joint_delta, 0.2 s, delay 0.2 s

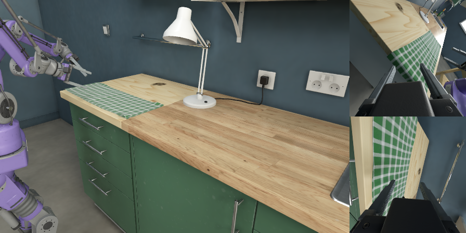R joints -39 -1 138 -55 45 -30, 428 14 104, 88 0 -48, 48 7 88, 67. L joints 32 47 111 57 106 -54, 565 322 74, 14 -83 -54, -54 -52 66, 67. Torso joints 323. Camera -177 -1205 445, 66 64 -39, 70 -72 0

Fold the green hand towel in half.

R386618612337549656503 L524521574614477633503
